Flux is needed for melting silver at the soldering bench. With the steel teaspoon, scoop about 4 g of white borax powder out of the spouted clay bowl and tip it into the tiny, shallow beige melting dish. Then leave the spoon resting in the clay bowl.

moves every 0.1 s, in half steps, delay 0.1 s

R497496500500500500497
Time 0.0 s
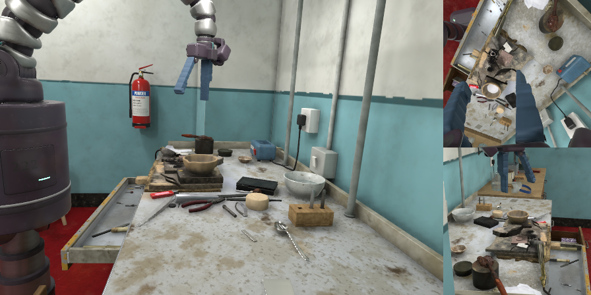C512 R487514528500600500561500579116e438412503

R501496494502502499500
R505500484503508500491
R510504467504514499500
R518508454509520498491
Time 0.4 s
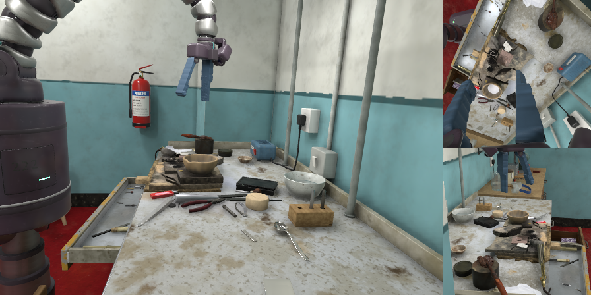C512 R488514525500600502564499576106e438412501

R522512440510528500500
R528514431512532499491
R530514430510532497500
R528514428510532497491
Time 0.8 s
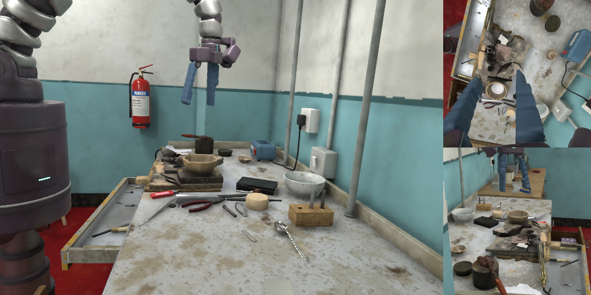C512 R495518510503599511581491558089e443411486

R530514427512534499500
R531512429510534497491
R533514427510534497500
R530516427512532499491
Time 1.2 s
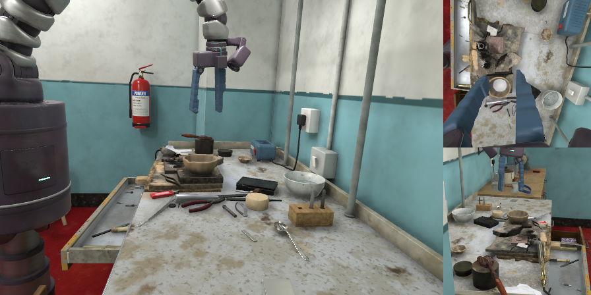C512 R502522496507598518592487538071e446412474

R530516427510532497500
R533516425510534497492
R532516426509532498500
R533518427510532497492
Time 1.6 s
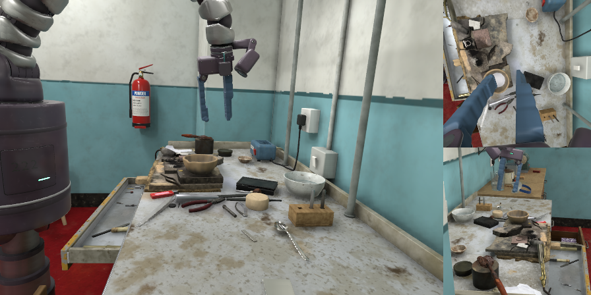C512 R509526480512596525598484513055e450415458

R534518426510534497500
R534516426510534497492
R535518423510534497500
R532520426510534497492
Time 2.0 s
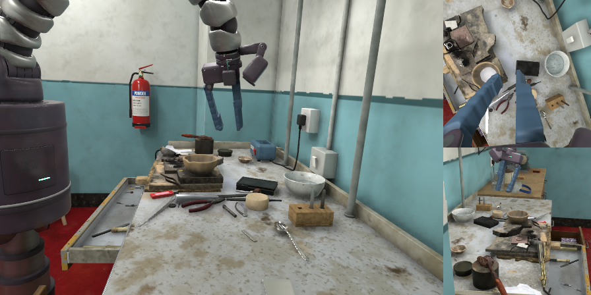C512 R517531463520593530598484486039e453421443

R530522424512534499500
R530522427510532497495
R531522429510532497500
R528516438509528496495
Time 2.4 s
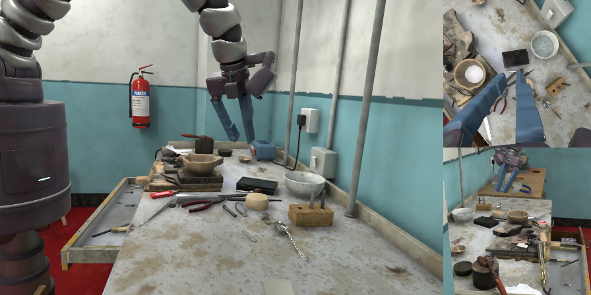C512 R524537446528591532591486461026e455428429

R527516442508526497500
R525516446506524498494
R527520439508524497500
R531524429509528496494
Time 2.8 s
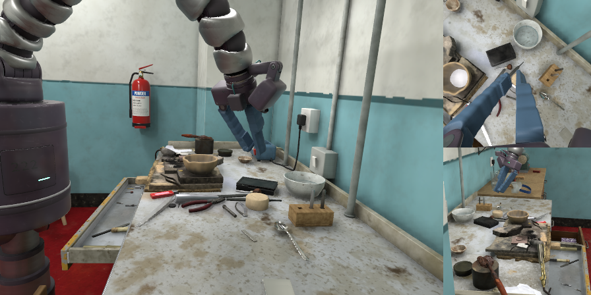C512 R531542432535588533580490442015e457437417

R537530419509532496500
R538534414510534497500
R538534411510532497500
R538538408509530496500
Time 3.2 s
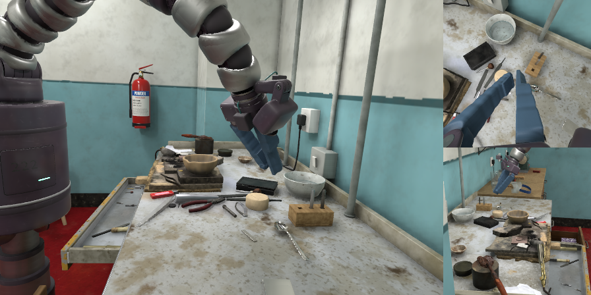C512 R539549415542585531567494426008e459446410

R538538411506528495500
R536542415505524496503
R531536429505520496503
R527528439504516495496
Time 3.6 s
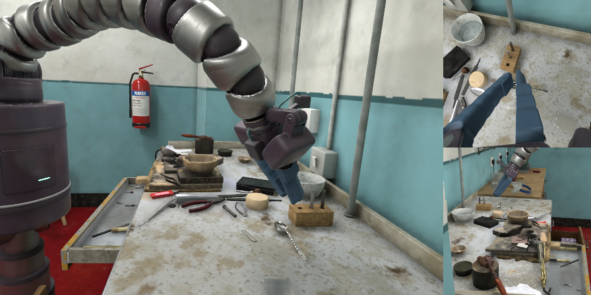C512 R546558396547583528552500415011e463464402

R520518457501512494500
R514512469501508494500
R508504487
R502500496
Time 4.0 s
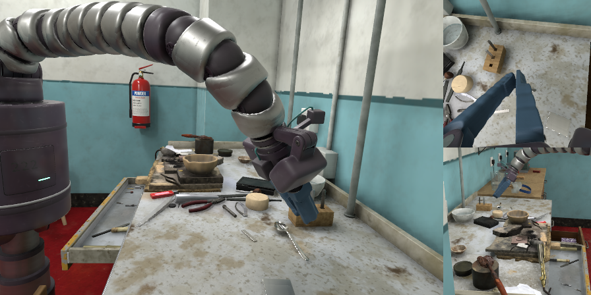C512 R550563387550582527546501411003e464477397

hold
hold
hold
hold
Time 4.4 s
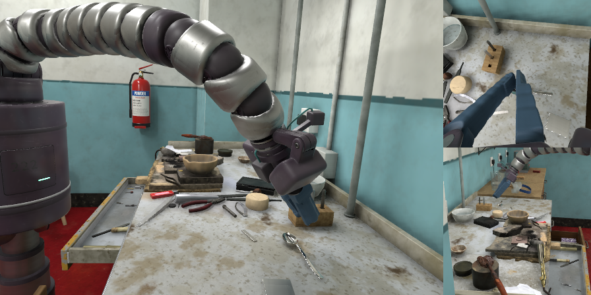C512 R550563387551582527546500411003e464477397

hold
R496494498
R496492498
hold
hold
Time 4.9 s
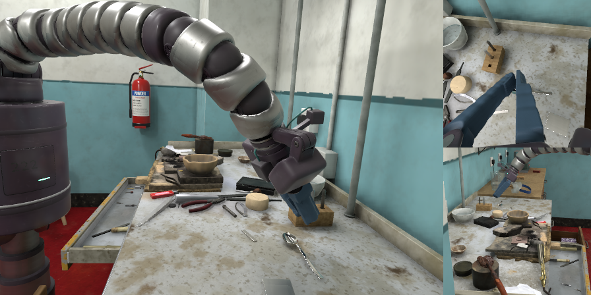C512 R550563387551582527546500411003e464477397

hold
R500500490500504500500
R502502476500508497500
R503506458502514496500
R506510445502520493500
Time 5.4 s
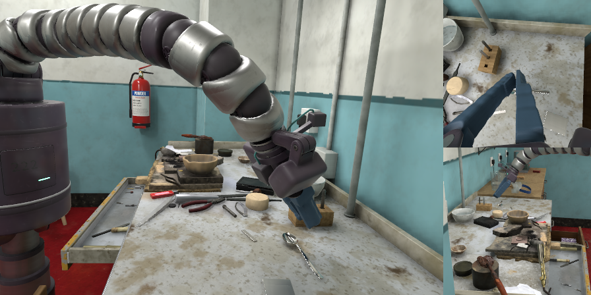C512 R551564383553581525542500409003e463478396

R507518447502520493500
R505524456501516494500
R502526476500510497500
R500520493
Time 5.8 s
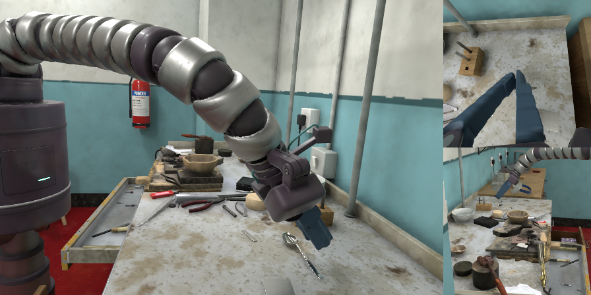C512 R552570372558579519530501405003e462487391

hold
R500498503
R500496503499500498500
hold
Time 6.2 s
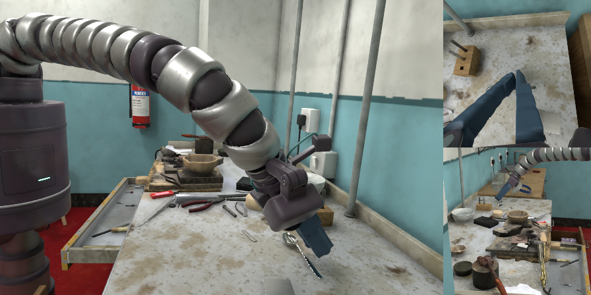C512 R552571372559579519530500404003e462488391

hold
hold
R497500500
R497504500
R497504500
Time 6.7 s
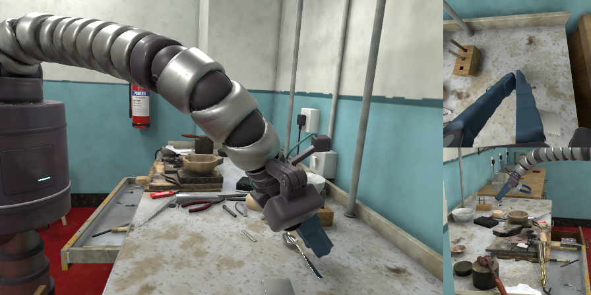C512 R552572373559579518530500405003e462488391

R498504501
R498504501
R498506501
R498506501
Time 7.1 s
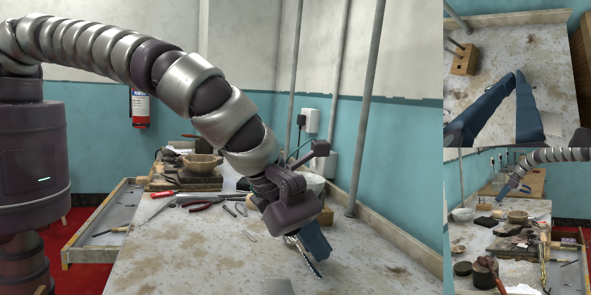C512 R552574372559579518530500405003e462491391

R498506501
R498496501
hold
hold
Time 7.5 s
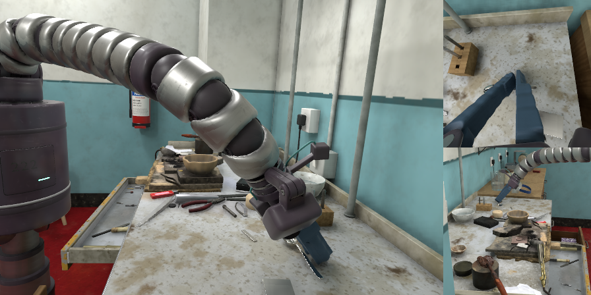C512 R553574373559579518530500405003e462491391

hold
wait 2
R494496499
R486494498
R476494498
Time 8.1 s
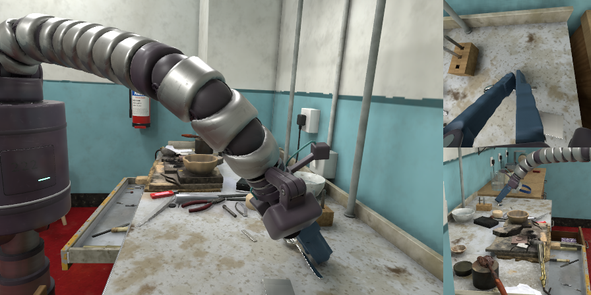C512 R552574373559579518530500405003e461490391

R468494497
R460494497
R458498504
R460494503
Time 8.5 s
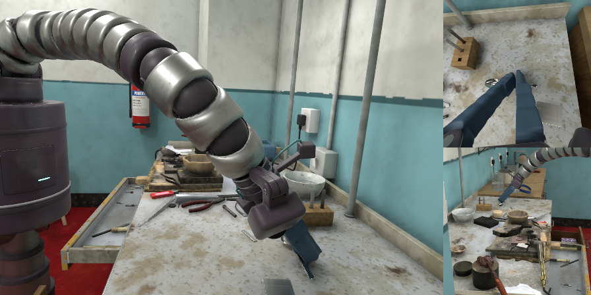C512 R546574372560578518529500404003e459484391

R459498509
R460496513
R465494514
R466498515
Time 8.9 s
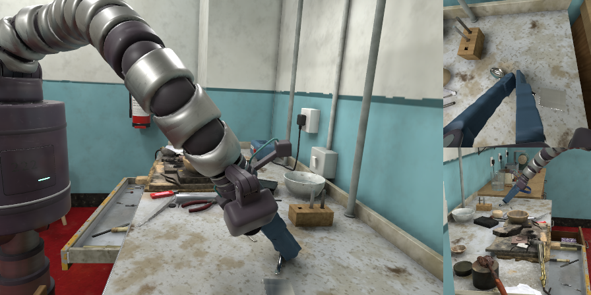C512 R538574374560578518529499404003e454477390

R474494515
R476494515
R480490513
R487480510
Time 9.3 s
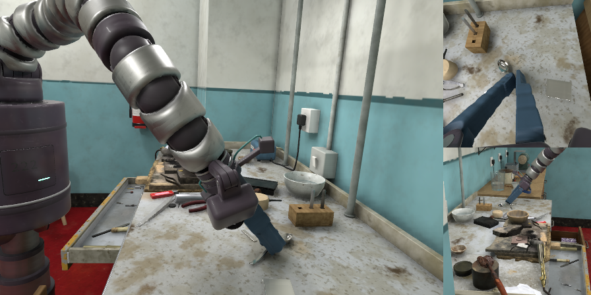C512 R532574377559578518529500404003e450472390

R494468509500494497500
R502464509500490490506
R506472508498486481500
R510484513496482475510
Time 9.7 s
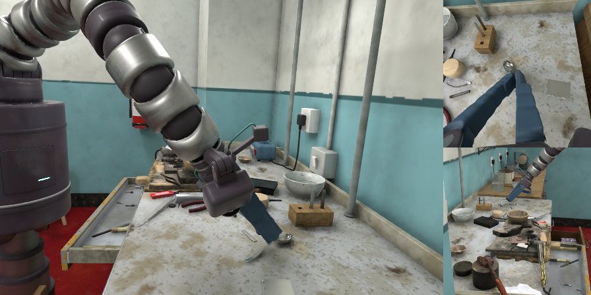C512 R531568379561576519532498405004e447467389

R511492512497480472500
R512492513497478470505
R514486509494478469500
R511488512495480471505e500552490
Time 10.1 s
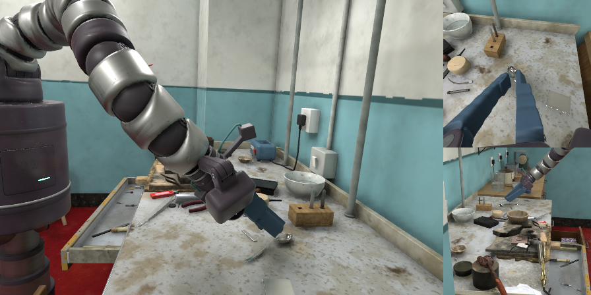C512 R533566382571564528545488412019e444476389

R511488512497480470500e498558487
R509490506497482470500e500566490
R508492507496486475500
R504494509500490483500
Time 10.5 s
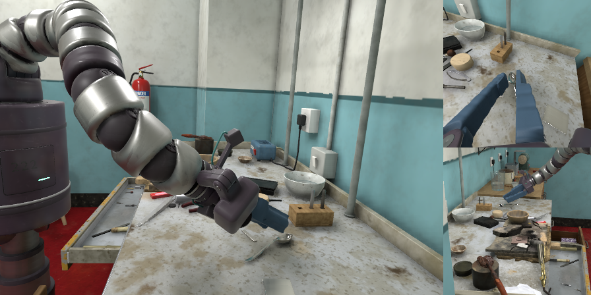C512 R536565384578550537554474420024e443487388

R504494505500494490500
R500494500501498494505
hold
R497496500500500500500
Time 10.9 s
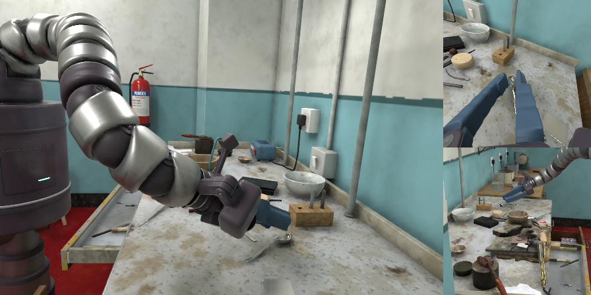C512 R537564385580544541556469423027e443493387

R498496501500500500497
hold
hold
hold
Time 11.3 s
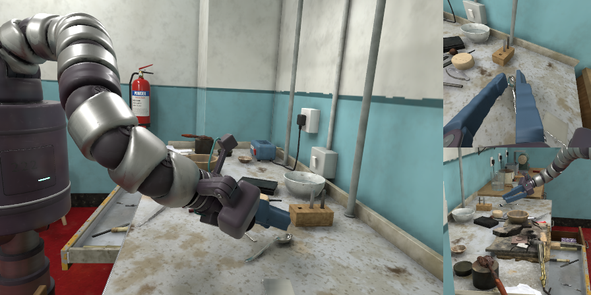C512 R537564385580544541556469423026e443493387

R492502499500496500496
R487508500500490500491
R486518501500490500500
R488522504500494500500e500518477
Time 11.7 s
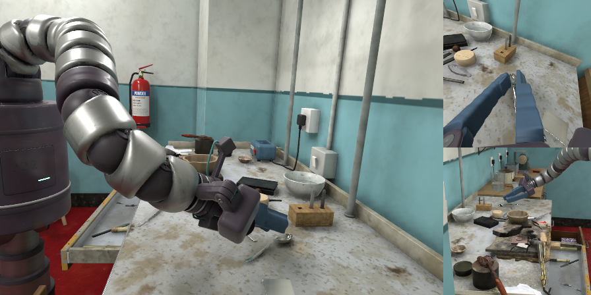C512 R535566384578544544560469426017e443495386

R492518503
R496510501
R498504501500498500500
R499498498500498500503
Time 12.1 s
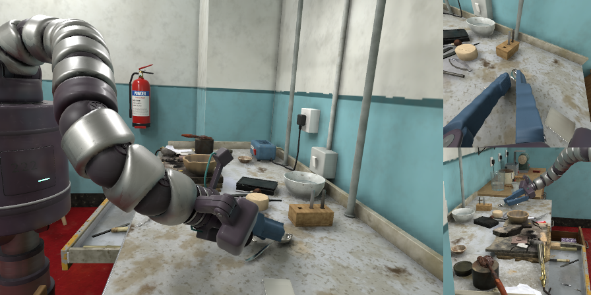C512 R534571385577544546561469427017e443498383

hold
R497496502500502500496
hold
hold
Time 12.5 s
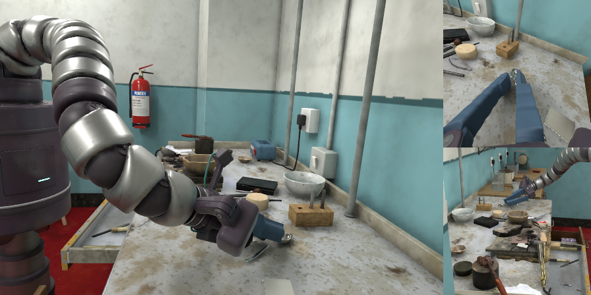C512 R534571385577544546561470427015e443498383

hold
R500500500
R500504500e502504486
R498506501
R497506500
